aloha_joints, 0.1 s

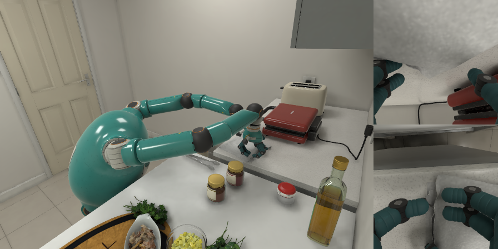R joints 124 45 -81 52 -79 94 80, 660 -155 26, 0 1 -100, -70 71 1, 13, tips 0 -16 129, 12 14 131, -12 15 131. L joints 129 23 -93 45 -95 56 122, 766 -53 29, 60 -13 -79, 36 92 12, 78, tips 0 48 146, 12 -47 146, -12 -47 147. Torso joints 373. Camera 304 -970 614, 6 90 -43, 99 -10 -7
[2.245, 0.407, -1.626, 0.788, -1.659, 0.978, 2.136, 0.62, 0.000, 0.048, 0.146, 0.012, -0.047, 0.146, -0.012, -0.047, 0.147, 2.159, 0.782, -1.421, 0.906, -1.373, 1.648, 1.395, 0.11, 0.000, -0.016, 0.129, 0.012, 0.014, 0.131, -0.012, 0.015, 0.131, 0.373]

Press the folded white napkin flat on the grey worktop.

[2.245, 0.404, -1.627, 0.785, -1.661, 0.978, 2.136, 0.62, 0.000, 0.048, 0.146, 0.012, -0.049, 0.147, -0.012, -0.047, 0.147, 2.179, 0.760, -1.420, 0.854, -1.371, 1.670, 1.369, 0.18, 0.000, -0.020, 0.129, 0.012, 0.019, 0.131, -0.012, 0.019, 0.131, 0.373]
